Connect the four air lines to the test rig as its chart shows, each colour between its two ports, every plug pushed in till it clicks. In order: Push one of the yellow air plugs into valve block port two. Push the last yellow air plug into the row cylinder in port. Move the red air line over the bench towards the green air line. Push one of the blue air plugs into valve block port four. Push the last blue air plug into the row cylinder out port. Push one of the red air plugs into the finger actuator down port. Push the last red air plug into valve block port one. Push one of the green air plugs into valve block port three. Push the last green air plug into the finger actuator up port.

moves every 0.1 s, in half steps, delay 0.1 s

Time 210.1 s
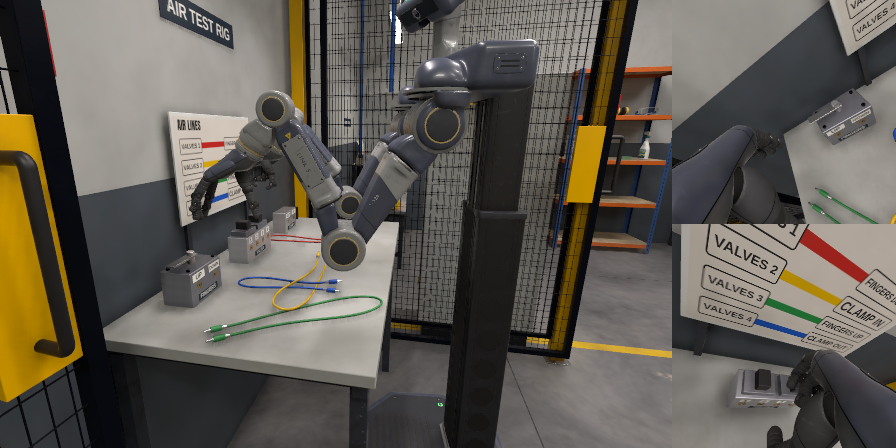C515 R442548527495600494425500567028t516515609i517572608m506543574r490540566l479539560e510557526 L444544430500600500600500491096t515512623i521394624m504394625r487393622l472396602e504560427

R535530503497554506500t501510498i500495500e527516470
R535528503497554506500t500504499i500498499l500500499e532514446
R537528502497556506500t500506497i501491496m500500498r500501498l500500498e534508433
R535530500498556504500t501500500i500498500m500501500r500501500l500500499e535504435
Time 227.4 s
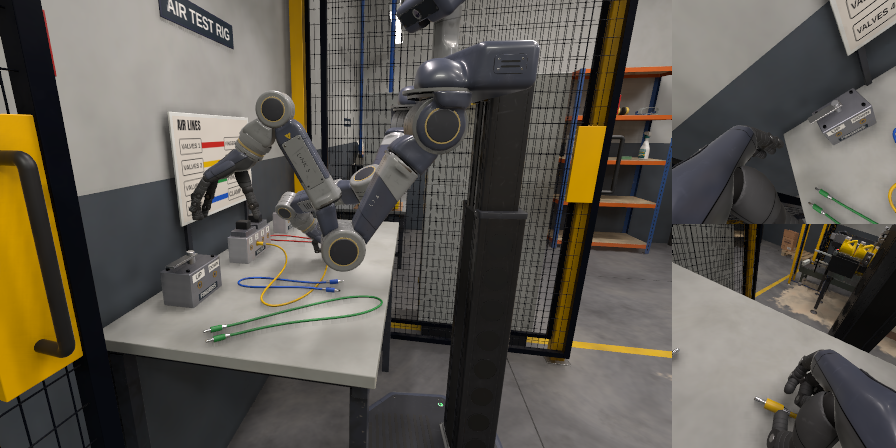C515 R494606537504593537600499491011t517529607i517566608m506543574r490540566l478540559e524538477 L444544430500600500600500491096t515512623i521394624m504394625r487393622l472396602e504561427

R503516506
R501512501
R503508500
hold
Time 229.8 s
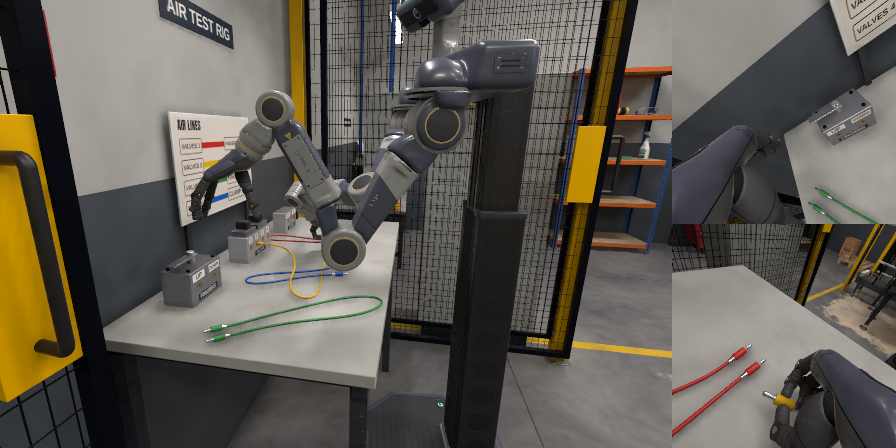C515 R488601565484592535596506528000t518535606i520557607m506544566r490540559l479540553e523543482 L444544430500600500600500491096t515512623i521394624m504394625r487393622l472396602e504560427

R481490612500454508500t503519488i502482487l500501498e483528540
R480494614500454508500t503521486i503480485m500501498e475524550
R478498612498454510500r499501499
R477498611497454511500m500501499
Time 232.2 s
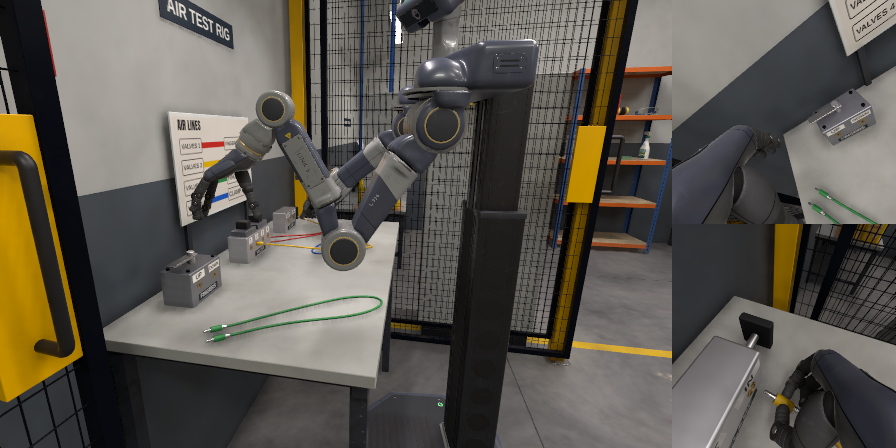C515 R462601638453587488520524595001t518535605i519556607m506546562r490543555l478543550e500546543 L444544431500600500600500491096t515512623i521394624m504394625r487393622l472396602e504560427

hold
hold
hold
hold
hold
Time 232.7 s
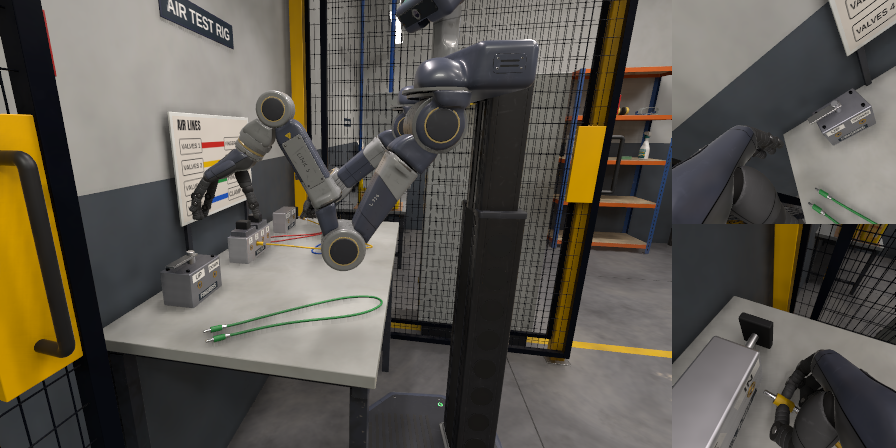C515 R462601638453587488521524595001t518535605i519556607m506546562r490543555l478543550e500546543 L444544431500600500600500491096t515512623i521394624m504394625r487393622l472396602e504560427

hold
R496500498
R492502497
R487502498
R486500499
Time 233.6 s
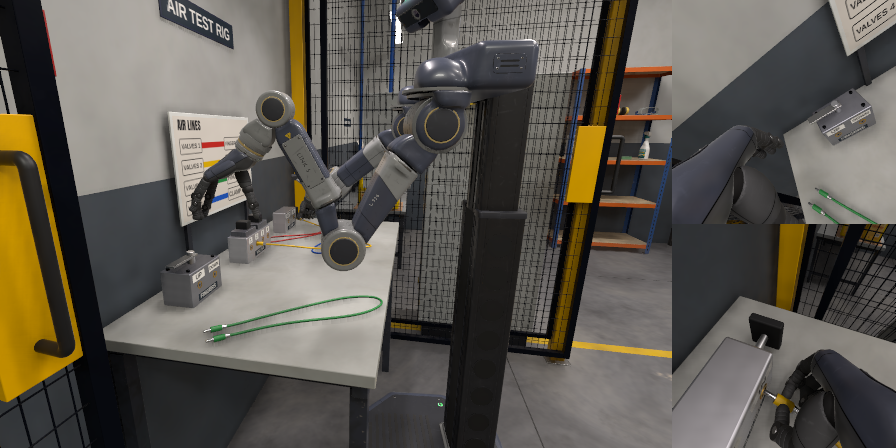C515 R458602639453587488521524595001t518535605i519556607m506546562r490543555l478543550e500545544 L444544431500600500600500491096t515512623i521394624m504394625r487393622l472396602e504560427

R499494501496494487500
R500494503495492480500
R501494504495490477500t501511494i503488493m500499501r500500501l500499501
R503492503495490477500t501514493i503486491
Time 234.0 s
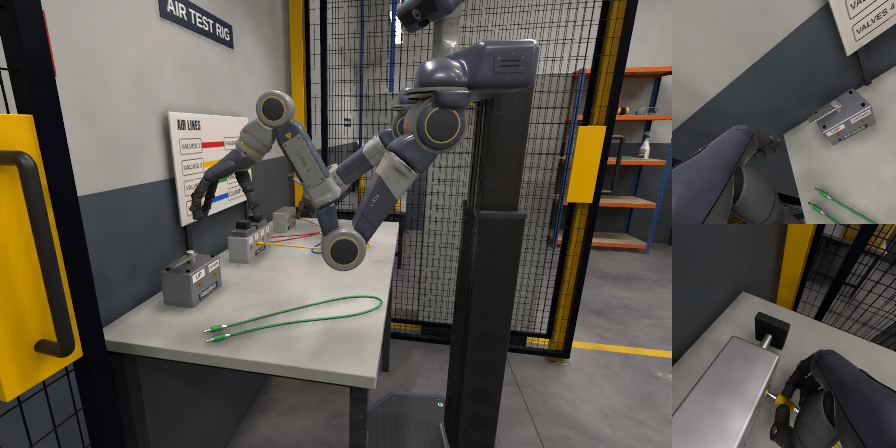C515 R458601639462591484519525595001t518535605i519556607m506546562r490543555l478543550e499543548 L444544430500600500600500491096t515512623i521394624m504394625r487393622l472396602e504560427

R501492501495492480500t502516491i504484489
R500494503496492484500t502518489i504482487l501500500
R500494503499494490500t501514492i503486490m500501499r500500499
R500496500499498496500t501510495i502490494
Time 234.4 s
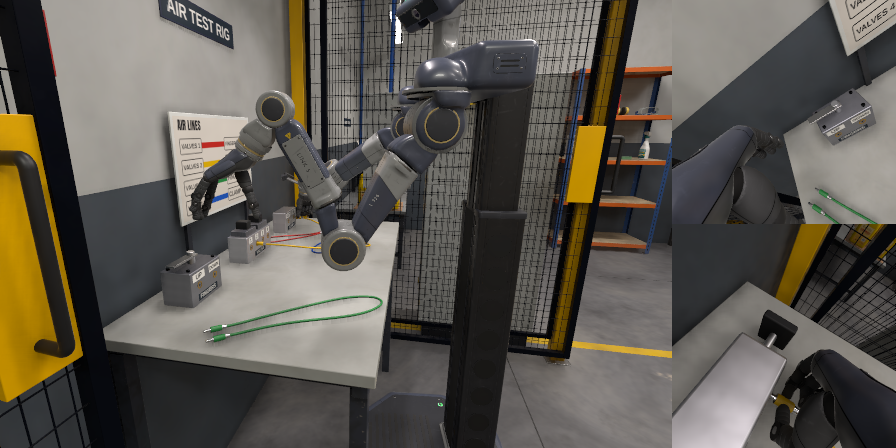C515 R458600639477595479516525595000t518535605i519556607m506545563r490543556l478542551e498540553 L444544431500600500600500491096t515512623i521394624m504394625r487393622l472396602e504560427

Rt501512494i502487492
Rt502515492i503485490
Rt502517490i503483488m500499501
Rt502519488i503482486
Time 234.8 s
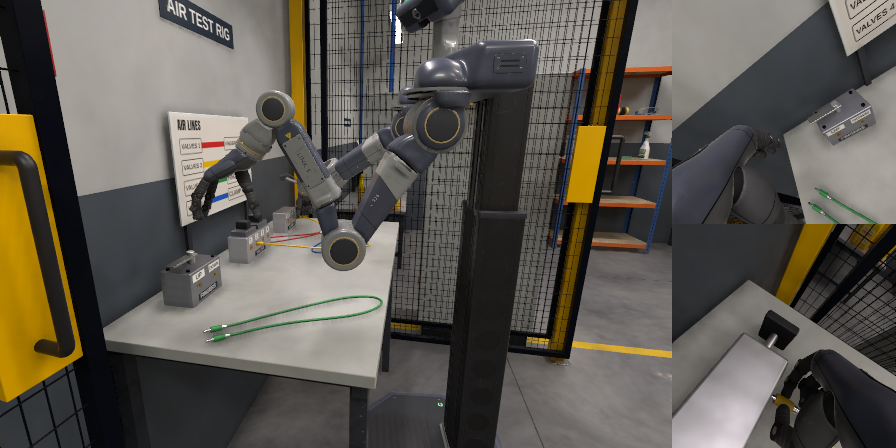C515 R459600640479595478516525595001t518535605i520556608m506546562r490543555l478542551e498539554 L444544431500600500600500491096t515512623i521394624m504394625r487393622l472396602e504560427

Rt503521486i504480484
hold
R499498499t503518490i504483488m500501499
R496498498t502517491
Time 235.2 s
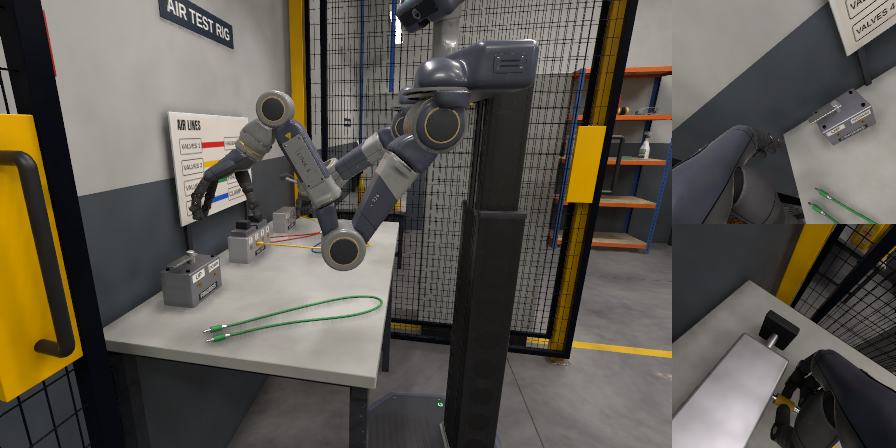C515 R458600640479595478516525595000t518535605i519556607m506545563r490543555l478542551e498539554 L444544431500600500600500491096t515512623i521394624m504394625r487393622l472396602e504560427

R494498500t502519489i504482487
R493498501t503521487i505480485m500500501
hold
hold
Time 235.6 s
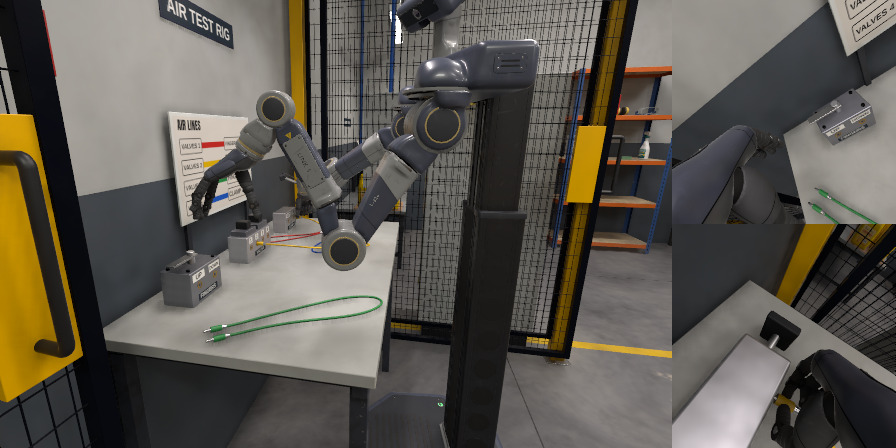C515 R458600640479595478516526595000t517536605i519556608m506546562r490543555l478542551e498539554 L444544431500600500600500491096t515512623i521394624m504394625r487393622l472396602e504560427

hold
hold
R497498500
R493498501
R489496502
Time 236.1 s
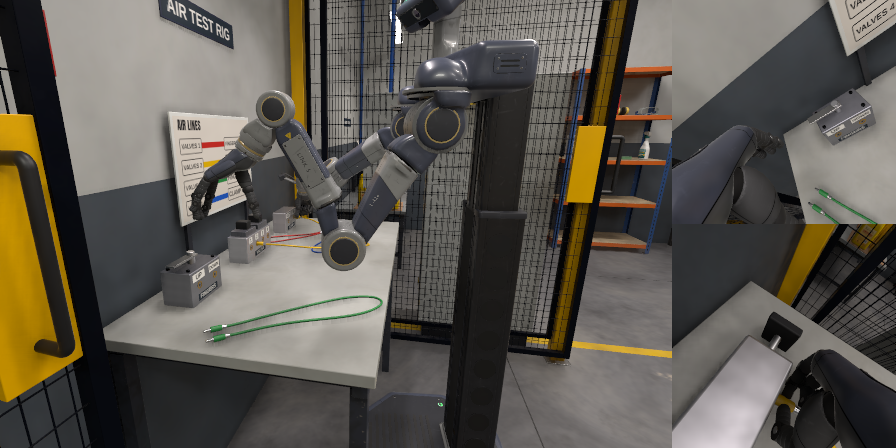C515 R457600640479595478516526595000t517536605i519556608m506546563r490543555l478542551e498539555 L444544431500600500600500491096t515512623i521394624m504394625r487393622l472396602e504560427

R484496501
R483496502
R479496503
R479496503
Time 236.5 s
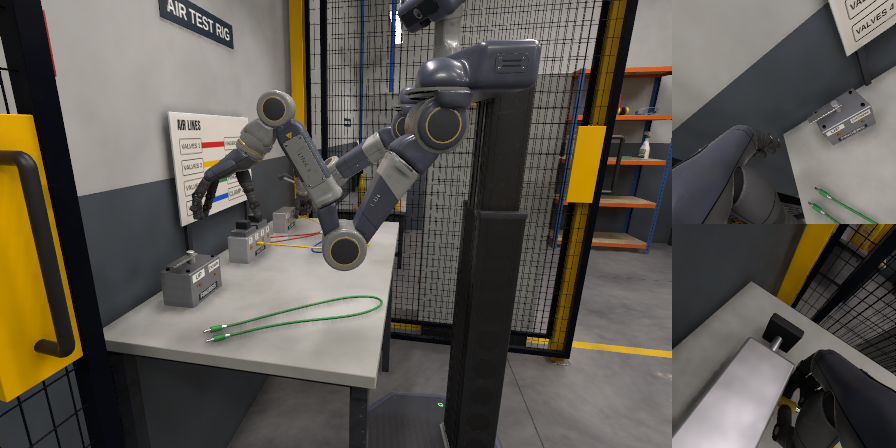C515 R456600640480595478517526595000t515536605i519556608m506546563r490543555l478542551e498538556 L444544430500600500600500491096t515512623i521394624m504394625r487393622l472396602e504560427

R479496503
R486498502
R494498500
R501498499
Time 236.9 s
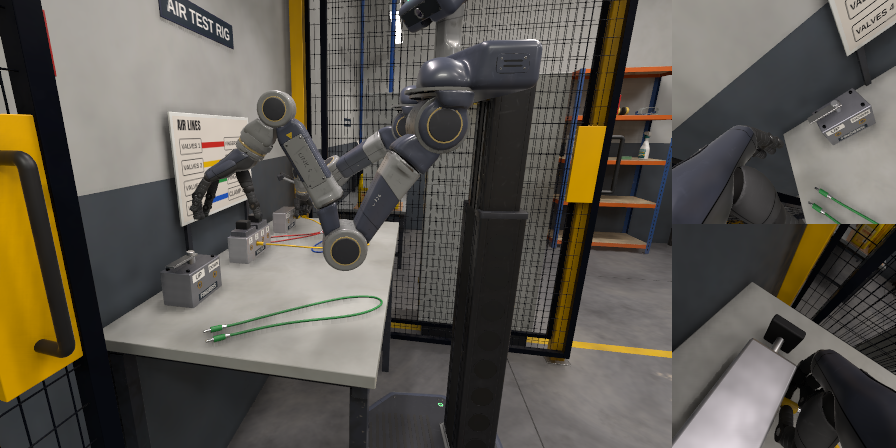C515 R456600640479595478517526595000t514536605i519556608m506546563r490543555l478542551e498538557 L444544430500600500600500491096t515512623i521394624m504394625r487393622l472396602e504560427

R507498496
hold
R503498497
hold
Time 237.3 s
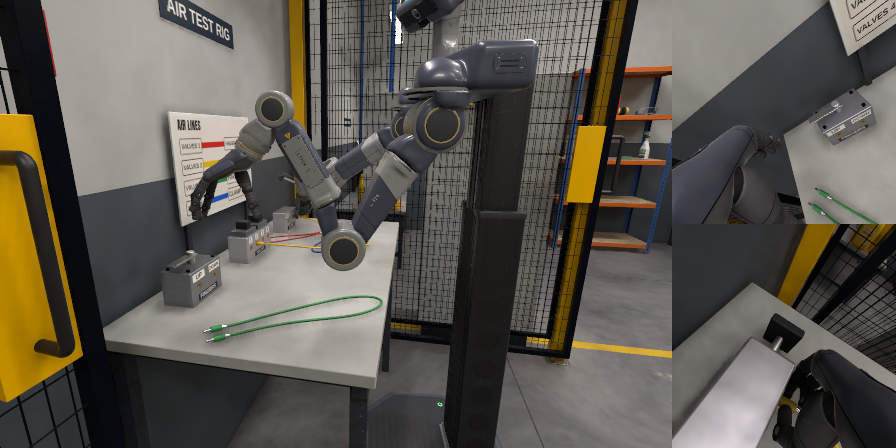C515 R456600640479595478516525595000t516536605i519556608m506546563r490543555l478542551e498539555 L443544431500600500600500491096t515512623i521394624m504394625r487393622l472396602e504560427

hold
Rt504517490i504483488m500500499
Rt503513493i503486491m500500498r500501499l500501499
R504496499t502508496i502490494
hold
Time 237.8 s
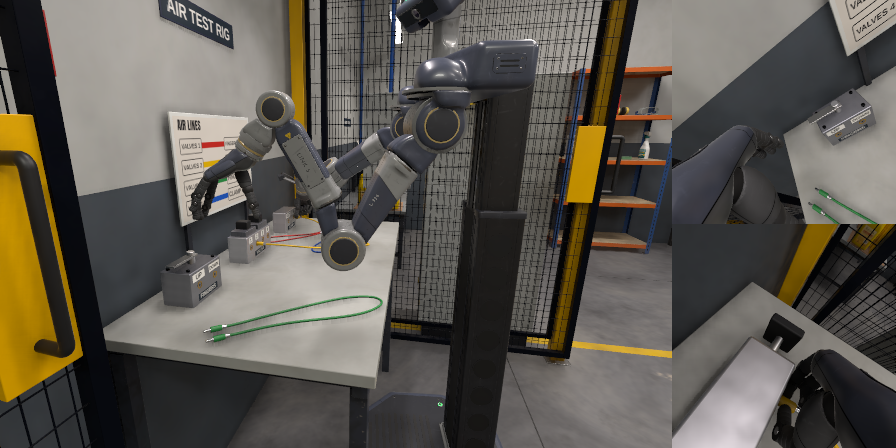C515 R456600640479595478516526595000t516536605i519556608m506546562r490543555l478542550e498539555 L444544431500600500600500491096t515512623i521394624m504394625r487393622l472396602e504560427

R504498499m500500501l500500501
hold
Rt501509495r500499501
hold
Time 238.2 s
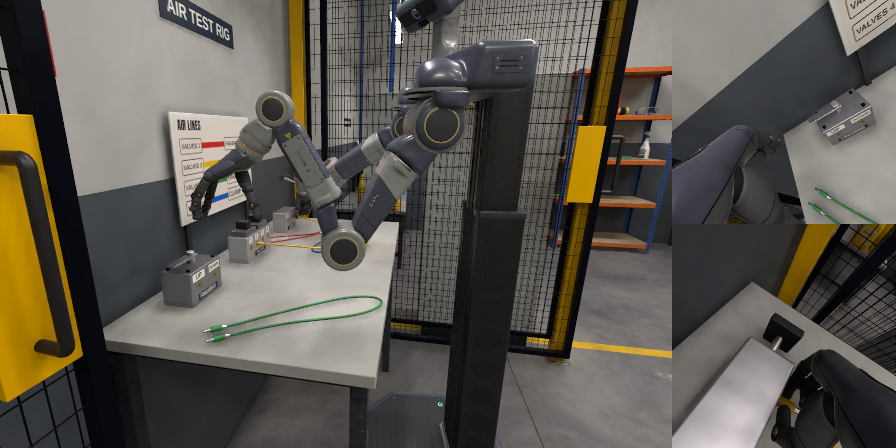C515 R457600640479595478516526595001t517535606i519556608m506546562r490544555l478543551e498539555 L444544431500600500600500491096t515512623i521394624m504394625r487393622l472396602e504560427

R503498500t501513493i503487492l501499500
R500498503t501515491i503485490
R497498503t502517490i504483488
R493498504t503519488i504482486
R488498505t503521486i504480484
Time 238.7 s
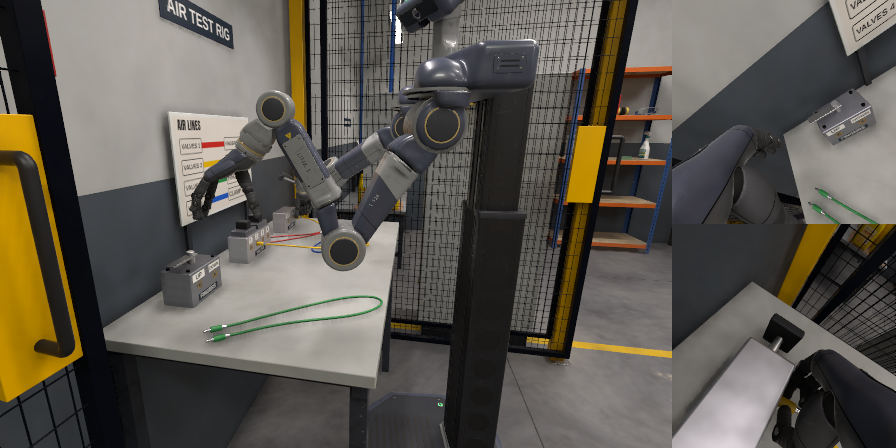C515 R456600640480595478516526595001t516535605i519556608m506546562r490543556l478542551e498538556 L444544430500600500600500491096t515512623i521394624m504394625r487393622l472396602e504560427

R487498507t504521486
R484496506
R481496506
R480494508
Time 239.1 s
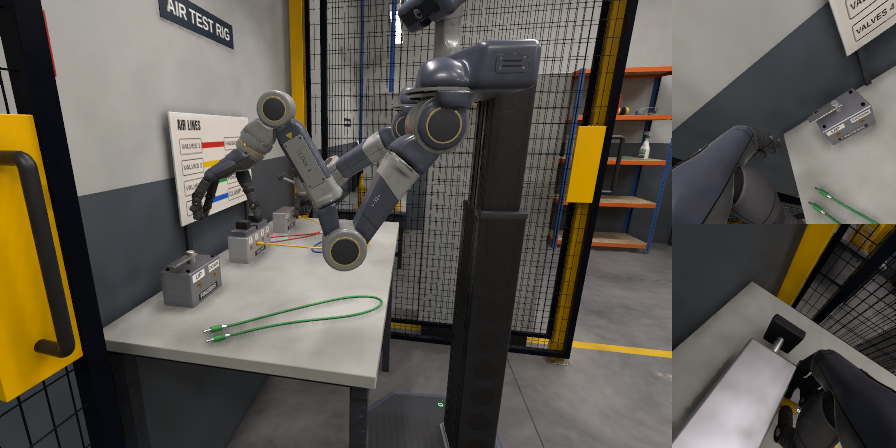C515 R456600640480595478517526595000t514536605i519556608m506546562r490543556l478542551e498538557 L444544430500600500600500491096t515512623i521394624m504394625r487393622l472396602e504560427

R480494505
R480496502
R480496502
R484496501
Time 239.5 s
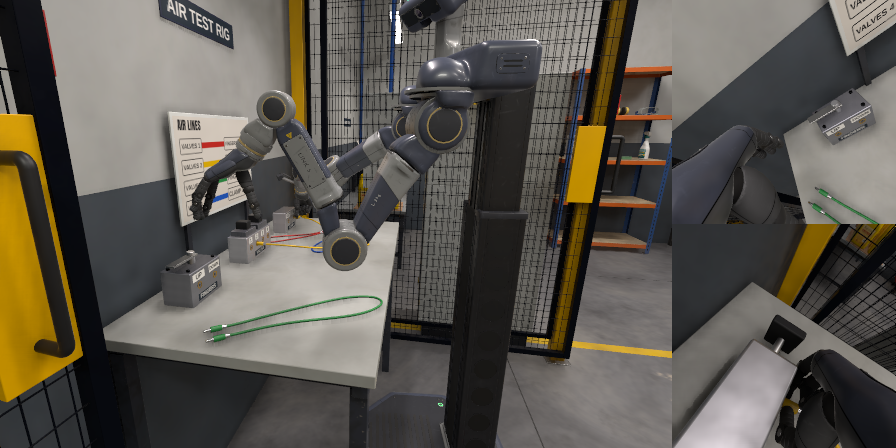C515 R456600640480595478517526595000t513536605i519556608m506546562r490543556l478542551e498537557 L444544430500600500600500491096t515512623i521394624m504394625r487393622l472396602e504560427

R494496500e495494494
R503496500
R509496498
R510496496
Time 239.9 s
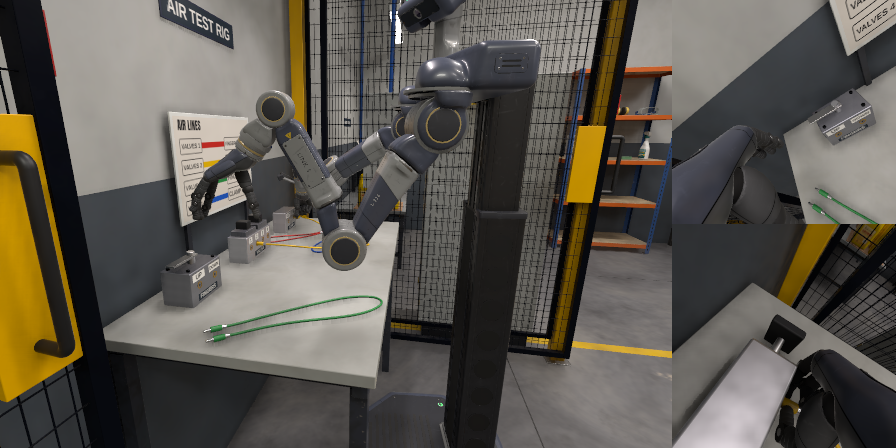C515 R456600640479595478517525595000t513536605i519556608m506546562r490543556l478542551e498538556 L444544430500600500600500491096t515512623i521394624m504394625r487393622l472396602e504560427

hold
R507496496
hold
R506496497
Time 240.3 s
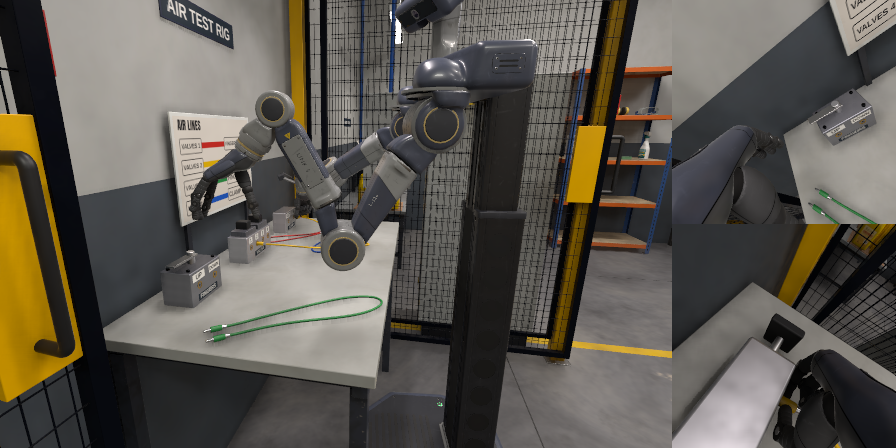C515 R456600640479595478516525595000t515536605i519556608m506546562r490543556l478542551e497538554 L444544431500600500600500491096t515512623i521394624m504394625r487393622l472396602e504560427

R503496497
hold
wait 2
Rt502513493i502487491
Rt500502499i500497499
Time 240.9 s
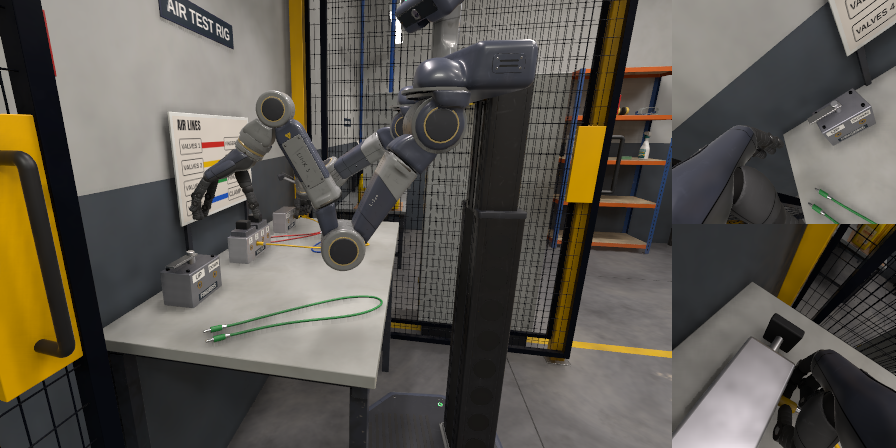C515 R456600640479595478516526595000t515536605i519556608m506546562r490543556l478542551e498538555 L444544431500600500600500491096t515512623i521394624m504394625r487393622l472396602e504560427

Rt500499500i500501500
Rt500497500i500502500
Rt500496501i500503499
Rt500494500i499506499m500499502r500499502l500499501
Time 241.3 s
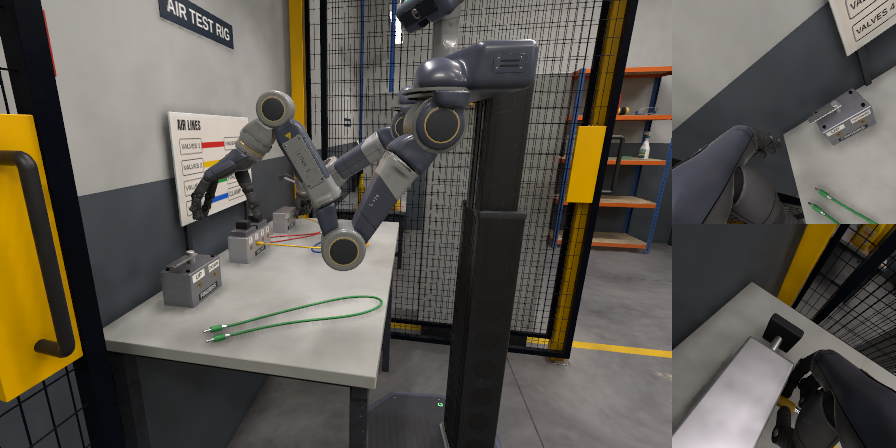C515 R457600640480595478516525595004t516533606i519559608m506546562r490543556l478542551e498538555 L444544431500600500600500491096t515512623i521394624m504394625r487393622l472396602e504560427

Rt501494501i499507500m500498506
Rt502497500i499505500m500498507r500499505l500499504
Ri499502500m500499507
R501498499t501501500m500500506r500499507l501499506
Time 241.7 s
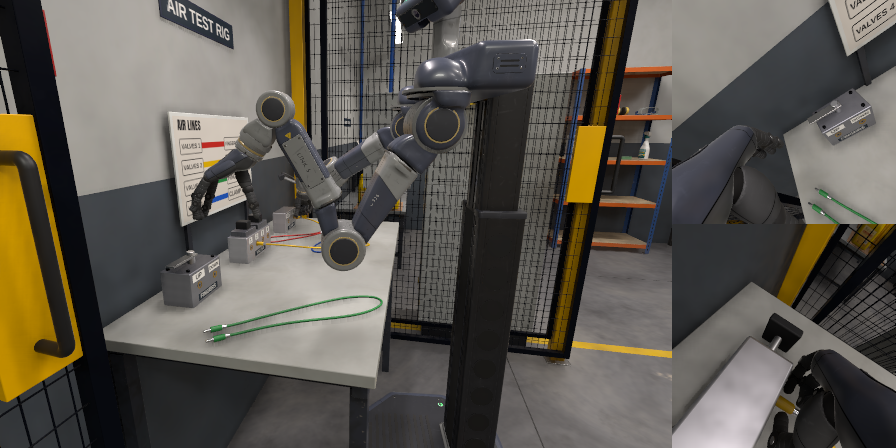C515 R457600640479595478516526595012t517528607i518566608m506543568r490541559l478540553e498538555 L444544431500600500600500491096t515512623i521394624m504394625r487393622l472396602e504560427

R504498499
R507500499m500500503r500498503l501499504
R509502498r500500502
R509500498
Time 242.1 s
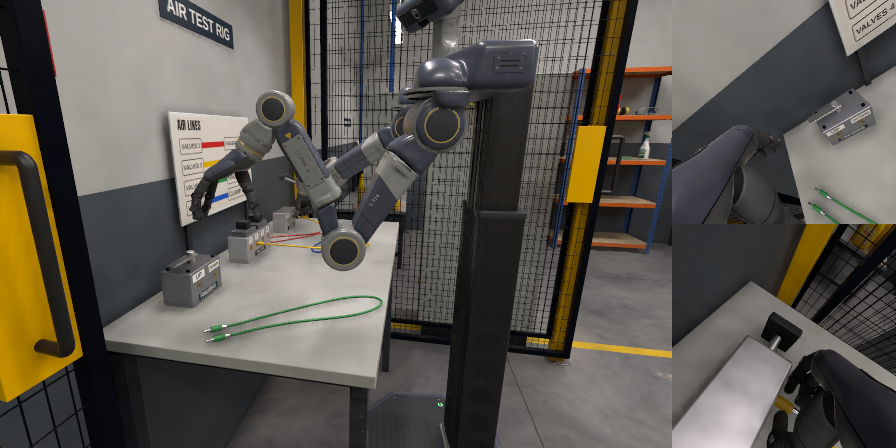C515 R457600640479595478516526595011t517528607i517566608m506543574r490540565l479539559e498538554 L444544431500600500600500491096t515512623i521394624m504394625r487393622l472396602e504560427

R509498498
hold
hold
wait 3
R499496499
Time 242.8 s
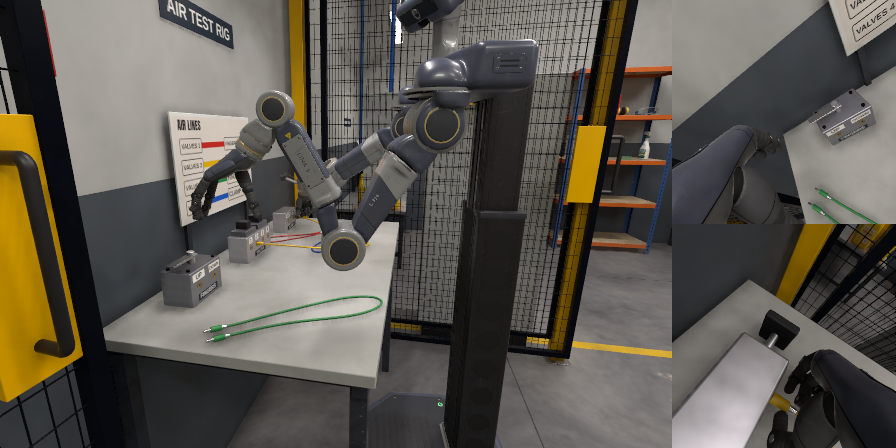C515 R458600640479595478516526595011t517528607i517566608m506543574r490540566l479539559e498539554 L444544431500600500600500491096t515512623i521394624m504394625r487393622l472396602e504560427

R497496497
hold
hold
R501498499t500501500i500498500
Rt500505500i500495500
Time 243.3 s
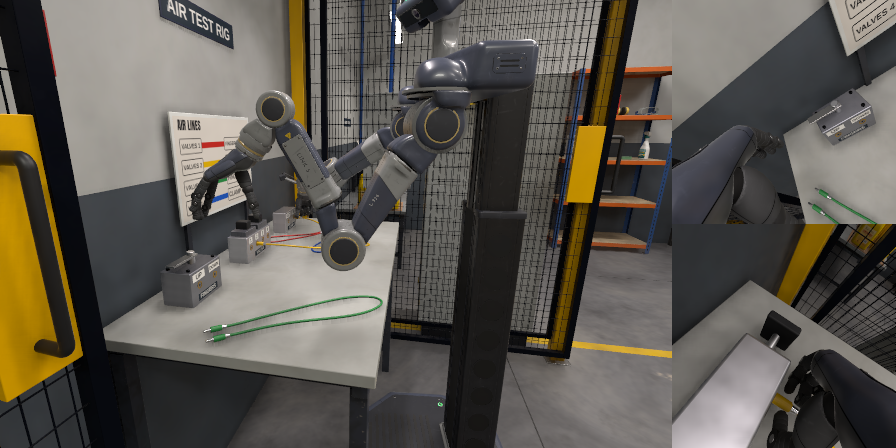C515 R458600639479595478516526595011t517528607i517566608m506543574r490540566l479539559e498539554 L444544431500600500600500491096t515512623i521394624m504394625r487393622l472396602e504560427

hold
Ri501495500
Rt500499500i501495500
Rt500497500i501495500
